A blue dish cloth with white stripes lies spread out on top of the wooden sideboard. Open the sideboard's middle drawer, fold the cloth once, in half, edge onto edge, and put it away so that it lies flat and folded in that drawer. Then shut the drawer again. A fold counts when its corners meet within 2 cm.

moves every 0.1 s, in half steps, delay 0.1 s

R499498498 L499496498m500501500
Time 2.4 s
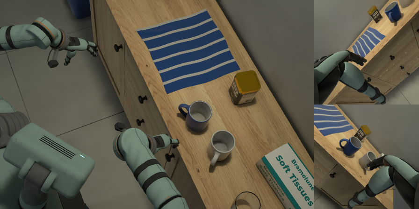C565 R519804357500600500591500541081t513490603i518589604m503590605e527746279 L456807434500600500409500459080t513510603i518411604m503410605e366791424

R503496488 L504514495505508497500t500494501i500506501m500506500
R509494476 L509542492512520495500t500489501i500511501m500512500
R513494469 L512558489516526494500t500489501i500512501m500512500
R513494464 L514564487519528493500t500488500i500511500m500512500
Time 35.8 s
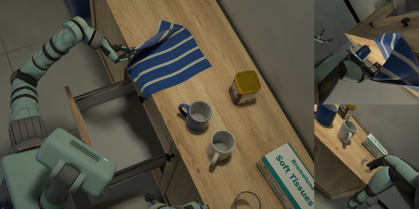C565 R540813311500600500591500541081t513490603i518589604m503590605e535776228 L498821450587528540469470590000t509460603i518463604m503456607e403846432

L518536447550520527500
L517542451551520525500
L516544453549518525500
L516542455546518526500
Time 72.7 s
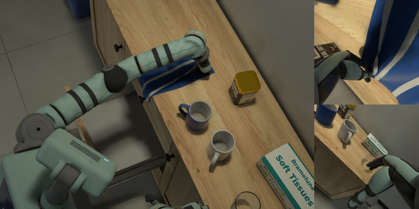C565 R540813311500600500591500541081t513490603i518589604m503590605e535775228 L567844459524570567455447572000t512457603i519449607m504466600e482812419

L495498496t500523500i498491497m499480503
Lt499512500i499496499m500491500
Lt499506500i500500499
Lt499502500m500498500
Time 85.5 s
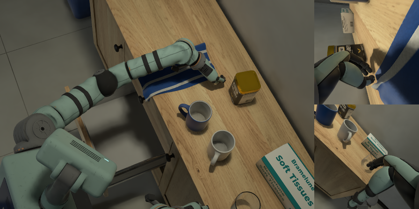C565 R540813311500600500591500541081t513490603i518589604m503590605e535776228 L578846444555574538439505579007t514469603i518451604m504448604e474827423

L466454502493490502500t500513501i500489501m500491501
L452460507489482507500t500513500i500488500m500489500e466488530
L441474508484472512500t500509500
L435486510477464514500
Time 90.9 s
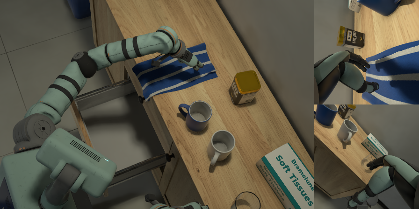C565 R540813311500600500591500541081t513490603i518589604m503590605e535776228 L548836450512593535407498538039t512487605i518435606m504434605e455821437

L461496499482476499500
L486496498
L497498497498498501500
L499498498
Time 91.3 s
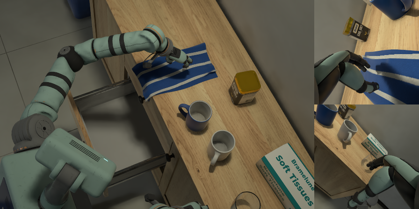C565 R540813311500600500591500541081t513490603i518589604m503590605e535776228 L539836450508597524402503519039t512487605i518435606m504434605e445820440

hold
hold
hold
L500496500
L502496501
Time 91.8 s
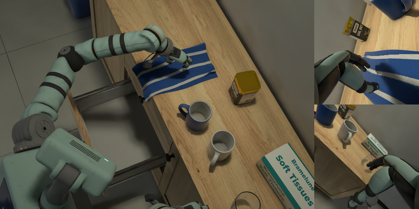C565 R540813311500600500591500541081t513490603i518589604m503590605e535776228 L539836450508597523402503519039t512487605i518435606m504434605e445820440

hold
hold
hold
L500516500
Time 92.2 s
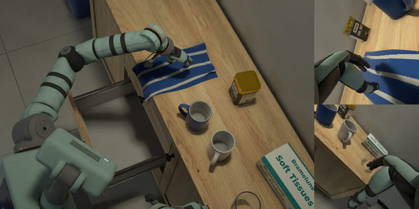C565 R540813311500600500591500541081t513490603i518589604m503590605e535776228 L540836450508597523402503519039t512487605i518435606m504434605e446820440

L504536501
L504540501
L502532501
L501526498
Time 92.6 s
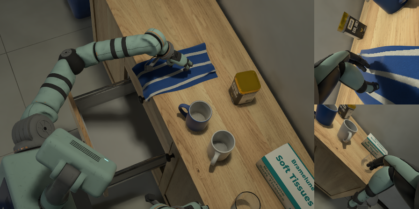C565 R540813311500600500591500541081t513490603i518589604m503590605e535776228 L541844451507597523402503519039t512487605i518435606m504434605e446823440

L499520498
L503512503500496500500
L510504509500492500500
L514504510500492500500i500499500
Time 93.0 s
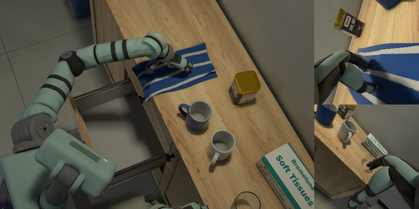C565 R540813310500600500591500541081t513490603i518589604m503590605e535776228 L542847451507597523401503517040t512488605i518435605m504434605e446825439

L512500510500492500500t501501500i500497500m500498500
L501480504t501504500i500492500m500495500
L484456497501496496500t501505500i500492500
L457448483501496482500i500496500
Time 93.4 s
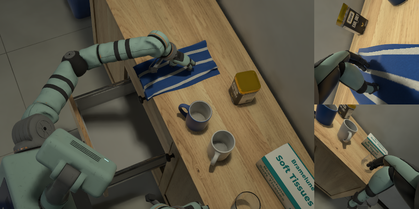C565 R541813311500600500591500541081t513490603i518589604m503590605e535776228 L543845453506597524401503512046t513490605i518431605m503432605e448824439

L432456469501496467500t500501500
L415470462502494459500i500501500
L411480457501494454500e360520500
L410484452502494452500e370546482
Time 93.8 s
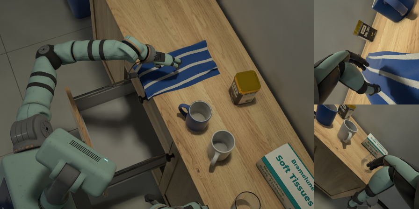C565 R540813311500600500591500541081t513490603i518589604m503590605e535776228 L528837446530592526405529508050t513492605i518429605m503430605e427823443

L412486453502494451500e384582462
L413492455502494451500e398618434
L416500460501492448500
L429516471502492444500
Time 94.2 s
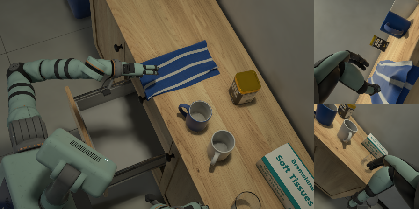C565 R540813311500600500591500541081t513490603i518589604m503590605e535776228 L511834436561574529422562505050t513492605i518429605m504430605e400840434

R499498498 L446536478504490445500
L461550484504490445500
L472560488502492442500
L478566491502490442500
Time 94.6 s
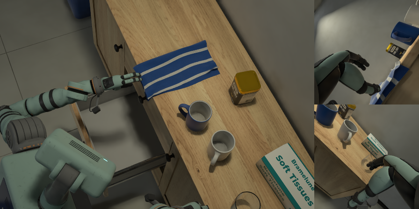C565 R540813311500600500591500541081t513490603i518589604m503590605e535776228 L500842432584542535454589502050t513492605i518429605m503430605e387867404

L480564490503490447500
L488540492503496468500
L495514496501500488500
L498502499
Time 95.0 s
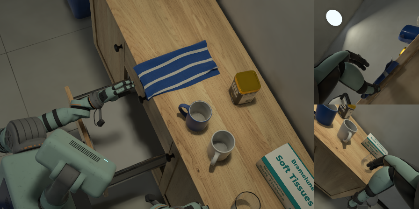C565 R541813311500600500591500541081t513490603i518589604m503590605e535776228 L497852431591514540484599503050t513492605i518429605m503430605e387875386

hold
L502498501501500498500t500497500i500503500m500503500
L511500505504500487500t500496500m500501500
L522504509508500473500t501487499i500508500m500504500
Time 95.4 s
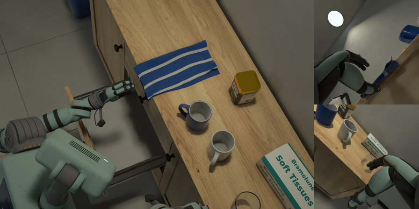C565 R540813310500600500591500541081t513490603i518589604m503590605e535776228 L498852431591511540487599504047t513491605i518430605m504431605e387875386

L528504510509498471500t500498500i500502500m500501500
L532502512505500475500t500502500
L531498513503500484500i500498500
L528492512t500498500i500503500m500503500
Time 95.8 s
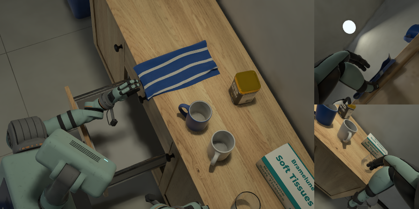C565 R541813311500600500591500541081t513490603i518589604m503590605e535776228 L505853434591490540507599509041t513487605i518434605m504432605e399879388

L515486506t500495500i500505500m500505500
L501480502500500500500i500505500m500505500
L498478499t500495500i500505500m500505500
L498478499499500502500t500496500i500505500m500505500
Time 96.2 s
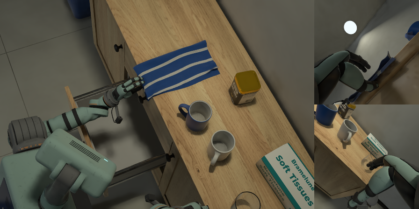C565 R540813311500600500591500541081t513490603i518589604m503590605e535776228 L508850435591489540508599509033t513484605i518438605m504437605e403880390

L502476501493500517500t500496500m500505500
L504474501487500530500t500493499i500505499m500503499
L504474501485500535500t500499500i500501500m500502500
L504476501485500535500t499500500
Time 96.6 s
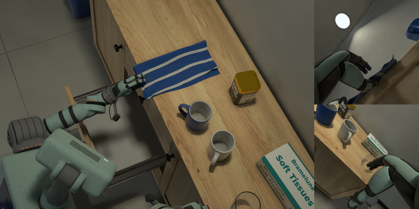C565 R540813311500600500591500541081t513490603i518589604m503590605e535776228 L509845436591506541492600502022t513478604i518444605m504442605e401879391

L500484500489500522500
hold
hold
hold
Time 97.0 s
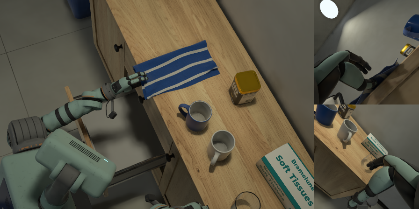C565 R540813311500600500591500541081t513490603i518589604m503590605e535776228 L509844436589521540479598496023t512479604i518443605m504443605e400879391

hold
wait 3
L506496502t500496500i500504500m500504500
L511496505t501495499i500503499m500502499
L513498506t501485496i499510497m500505498
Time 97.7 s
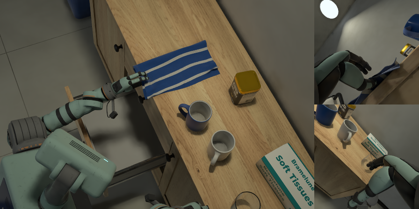C565 R540813311500600500591500541081t513490603i518589604m503590605e535776228 L510844436590520540479598496020t512478604i518444605m504444605e401879392

L513502506t500499500i500501500m500501500
L507500504t501492498i500505499m500503500
Lt500505502i500497502m500500501
Lt500497500i500502500m500501500
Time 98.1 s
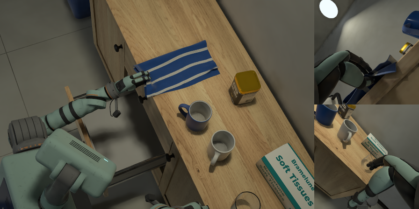C565 R541813311500600500591500541081t513490603i518589604m503590605e535776228 L512844437590520540479598496009t513470603i518450604m504447605e404879393

Lt501490497i500507498m500504499
Lt500499501i500503500m500504500
Lt499500502i500502501
Lt499502502i500501501m500503501
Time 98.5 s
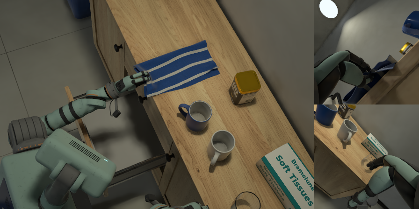C565 R540813311500600500591500541081t513490603i518589604m503590605e535776228 L512844437589521540479598496002t513467603i518453604m504451605e404879393

Lt500498501i500504501m500504501
Lt500495500i500505500m500504500
Lt500495500i500506500m500505500
Lt500494499i500507498m500506499
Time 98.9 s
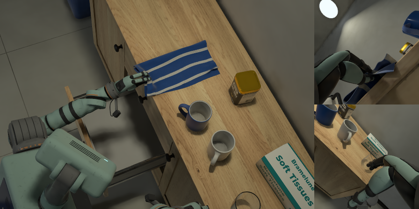C565 R540813311500600500591500541081t513490603i518589604m503590605e535776228 L512844437589521540479598496000t513467605i518455606m504454605e404879393

Lt500492499
Lt500495499i500504499m500506499
Lt501486495i499509497m500503498
Lt503471488i497517491m501509495
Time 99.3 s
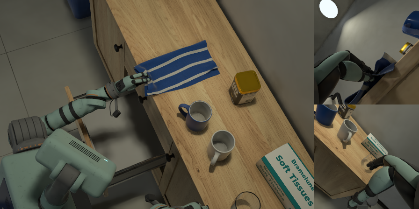C565 R540813311500600500591500541081t513490603i518589604m503590605e535776228 L512844437589521540479598496000t512468606i518458606m503458606e404879393

Lt505460480i495524486m501512493
Lt505460479i495524486m501513493
hold
hold
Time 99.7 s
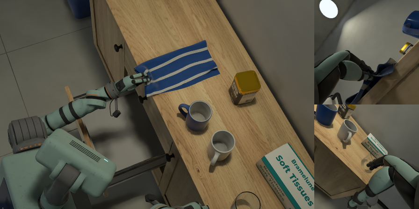C565 R540813311500600500591500541081t513490603i518589604m503590605e535776228 L512844437589521540479598496000t511465605i519459605m503458606e404879393

hold
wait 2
L497472497492500521500
L495448496482500540500
L491440495479500548500
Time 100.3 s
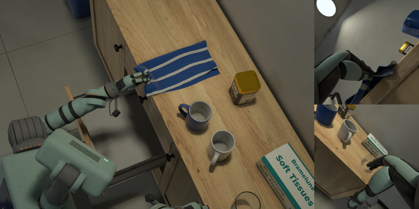C565 R541813311500600500591500541081t513490603i518589604m503590605e535776228 L512842437588527539473596494000t510465605i519459605m502458606e404879394

L491440495479500548500
L489440495478500548500
L487438494479500548500
L485436494479500550500
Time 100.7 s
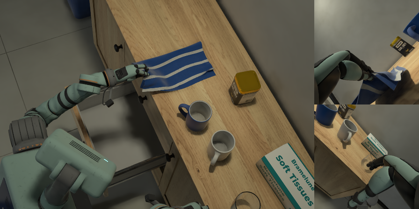C565 R540813311500600500591500541081t513490603i518589604m503590605e535776228 L510831436572562531441578479000t510464605i519458605m502458606e413872410

L483432495479498550500
L478424496481500549500
L475418495482502547500e505324581
L471416493482502540500e495330551
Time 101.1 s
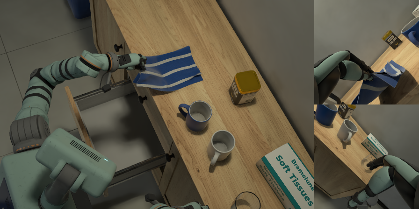C565 R540813311500600500591500541081t513490603i518589604m503590605e535776228 L506817435544588519417548470000t510465605i519459605m502458606e419842436

L468416495483502535500e484346526
L462418495487506531500e479366508
L454426495488514528500e476394497
L441446495491526524500e481446494
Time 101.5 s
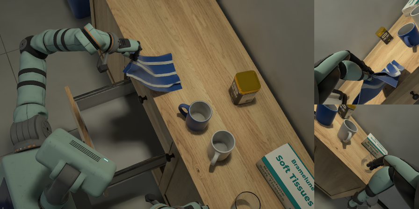C565 R540813311500600500591500541081t513490603i518589604m503590605e535776228 L498800434517598508407519468000t509465605i518460605m502457607e415808443

L432468497494538519500e486490498
L435496500498544514500e489524501
L446518505499546512500e495542503
L464534510499548510500e501548502
